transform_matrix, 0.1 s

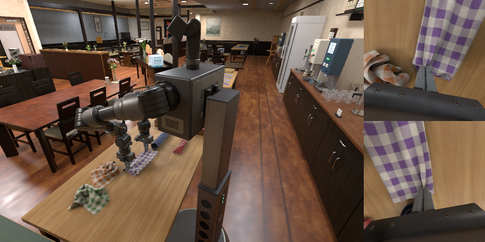R 472 -74 24, 0 0 -100, 98 19 0, 2. L 428 152 33, 0 0 -100, -98 -19 0, 2. Base. Camera -363 745 841, 48 -76 -45, -84 -54 0
right matrix: -0.189 0.982 0.001 0.472 0.982 0.189 -0.001 -0.074 -0.001 0.000 -1.000 0.024; gripper: 0.002
left matrix: 0.192 -0.981 -0.002 0.428 -0.981 -0.192 -0.002 0.152 0.002 0.002 -1.000 0.033; gripper: 0.002
base: 0.000 0.000 0.000

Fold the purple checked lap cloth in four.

right matrix: -0.188 0.982 0.000 0.473 0.982 0.188 0.001 -0.074 0.001 0.000 -1.000 0.024; gripper: 0.012
left matrix: 0.192 -0.981 -0.002 0.430 -0.981 -0.192 -0.002 0.153 0.001 0.002 -1.000 0.032; gripper: 0.013
